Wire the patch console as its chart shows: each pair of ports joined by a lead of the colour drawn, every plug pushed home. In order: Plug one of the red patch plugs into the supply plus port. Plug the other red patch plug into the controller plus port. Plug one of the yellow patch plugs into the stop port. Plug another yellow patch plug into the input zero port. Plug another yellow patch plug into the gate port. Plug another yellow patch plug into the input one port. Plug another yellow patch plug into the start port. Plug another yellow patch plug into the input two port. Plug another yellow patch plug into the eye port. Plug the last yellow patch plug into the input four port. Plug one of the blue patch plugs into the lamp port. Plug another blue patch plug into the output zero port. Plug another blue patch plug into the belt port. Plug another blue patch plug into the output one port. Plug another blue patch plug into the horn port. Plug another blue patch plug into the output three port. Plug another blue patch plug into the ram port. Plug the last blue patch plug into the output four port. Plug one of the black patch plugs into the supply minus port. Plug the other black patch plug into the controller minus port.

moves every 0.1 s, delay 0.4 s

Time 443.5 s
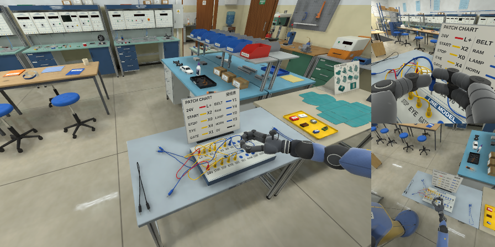C538 R573641390421526556558501581001t500486660i515508661m485512661e693567259 E498538

R500533500502505501500
R497527499t500515491i500488493m500487493
R497517498t500513492i500490494m500488494e496508512
R497509499t500512492m500489494e498504508
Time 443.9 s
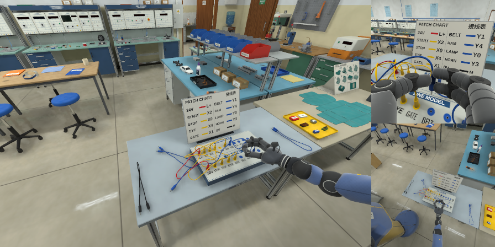C538 R580652393439519577578502562002t500486660i515508661m485512661e693572259 E498538

hold
R498500499
hold
R499499499
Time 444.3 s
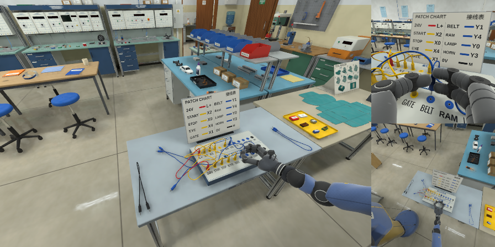C538 R580663393441517579580501560002t500486660i515508661m485512661e691578264 E498538

R499500499501500500500
R498502499504500502500
R498505499506500503500
R498507499507500504500t500513491i500489493m500488493
R498505499507500503500t500514491m500487493
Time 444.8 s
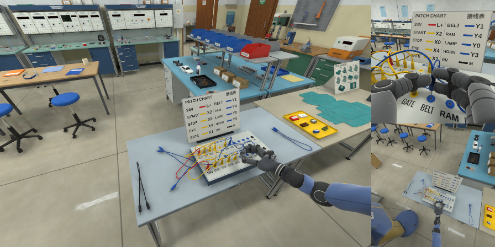C538 R580663393441517579580501560002t500486660i515508661m485512661e690578265 E498538

R498503499504500502500m500488493
R499499499t500512493i500490494m500489494
hold
hold
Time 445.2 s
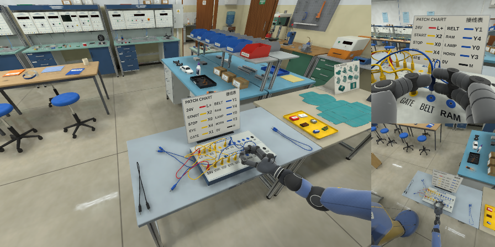C538 R580665393440509580580500560002t500486660i515508661m485512661e689583268 E498538

hold
hold
R499500500499500499500
R499501500498500498500
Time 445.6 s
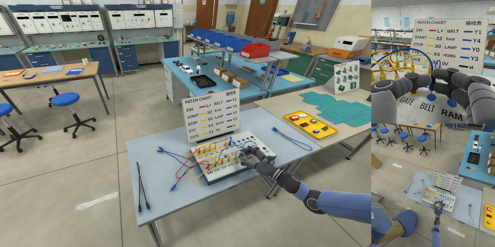C539 R580666393440505580580499560002t500486660i515508662m485512661e688585269 E498538

R499502500
R499502499
R499502499
R499502499
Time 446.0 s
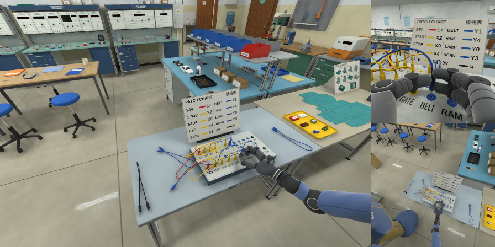C538 R580667393440506580580499560002t500486660i515508662m485512661e688585270 E498538

R499501499
R499501499t500513492m500488494
R499501499i500490493
Rt500514491i500489493m500487493
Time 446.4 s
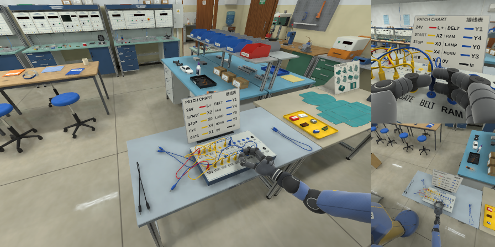C538 R580668393440508580580499560002t500486660i515508662m485512661e688585270 E498538

Rt500516490i500488492m500486492
Rt500516489i500487491m500485491
hold
R499502499
R500504499
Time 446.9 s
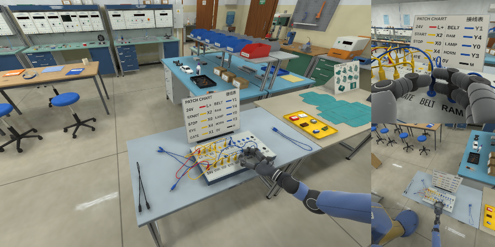C538 R580669393440507580580499560002t500486660i515508662m485512662e688586270 E498538

R500505499
R500506499
R499507499
R499508499
R499507499
R499508499
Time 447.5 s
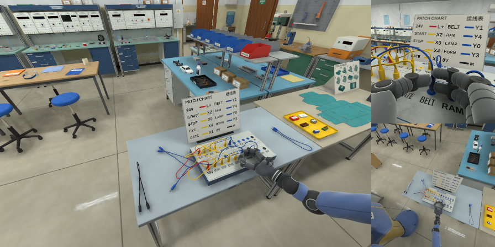C538 R580670393440507580580499560002t500486660i515508662m485512661e688586271 E498538

R499509499
R499499499500500500500
hold
hold
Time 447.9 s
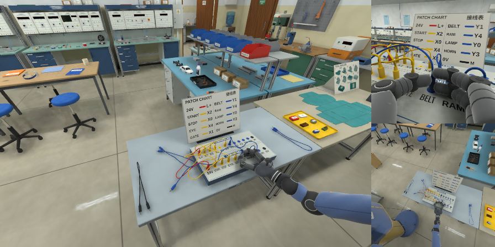C538 R580671393440507580580499560002t500486660i515508662m485512661e687588272 E498538

hold
R499499499500500499500
hold
Rm500485492
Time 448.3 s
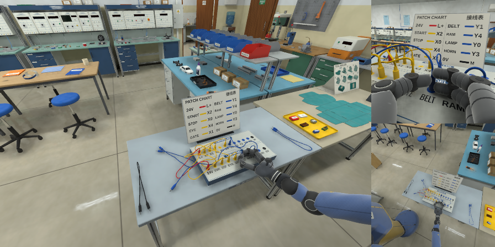C538 R580671393440507580580499560002t500486660i515508661m485512661e687588271 E498538

R499499499t500511492i500493494m500491494
Rt500500497i500505497m500501497
Rt500492500i500510498m500508498
Rt500491501i500512499m500509499
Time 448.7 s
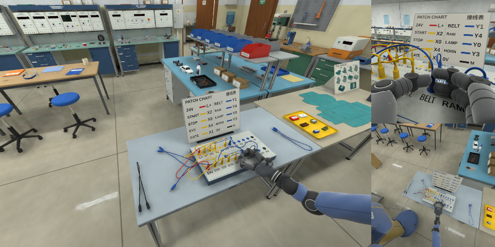C538 R580671393440507580580499560002t500486660i515508661m485512661e687587271 E498538

Rt500492501i500511501m500509501
Rt500497500i500506501m500504501
Rt500500499
hold
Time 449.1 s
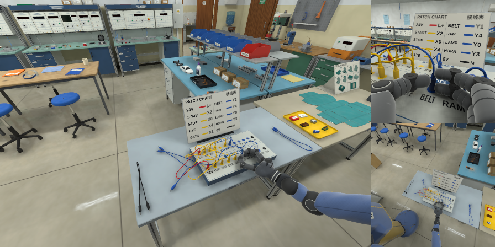C538 R580671393440507580580499560010t500482659i515514659m485516659e687587271 E498538

R500497497
R502496494
R505494490
R508490487
R511482484499500499500
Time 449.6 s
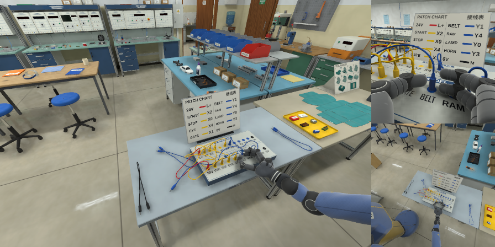C538 R580671393440507580580499560022t500477659i515521660m485522660e687587271 E498538

R513474482498500498500
R515464481496500497500
R515455480495500497500
R513446479494499496500
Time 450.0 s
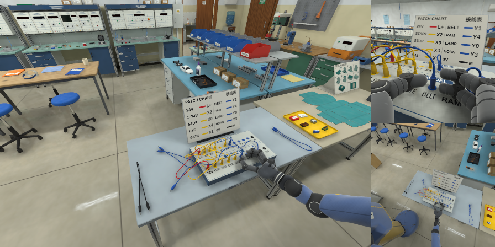C539 R582669389440507580580499560021t500478659i515521660m485521660e689584267 E498538

R512442479493499495500
R512445481494499495500
R510454483495499496500
R508468488496499497500e499480465
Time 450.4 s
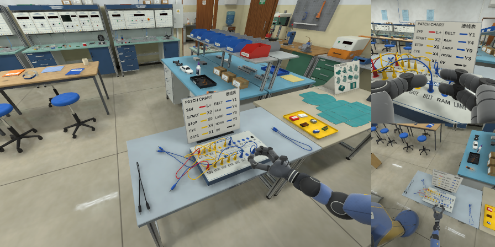C538 R589655381441514580580499559021t500478659i515521660m485522660e694570251 E498538

R505479493497499498500e498492477
R502489497e499496489
R500496498
hold
